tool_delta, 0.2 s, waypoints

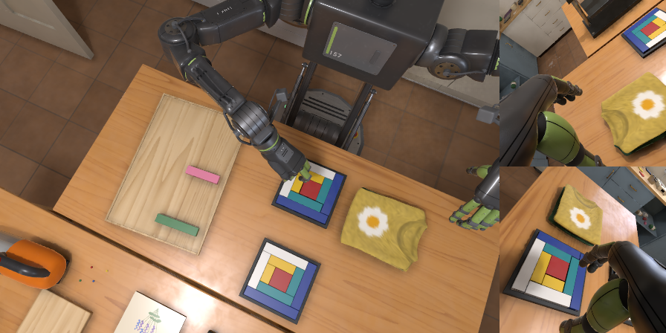R 94 864 237, 2 100 -1, 83 -2 -56, 78, tips 15 0 124, 24 93 125, 6 94 125, -10 40 66, -22 39 60. L 456 723 132, 0 100 0, 41 0 91, 96, tips 15 12 123, 21 -106 124, 4 -106 125, -13 -107 122, -28 -104 102. Base. Camera 1014, -1 96 26, 100 1 0

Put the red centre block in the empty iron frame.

R493463473501500508509t500495500i500504500m500504500r500500500l500500500 L500500500500500500500
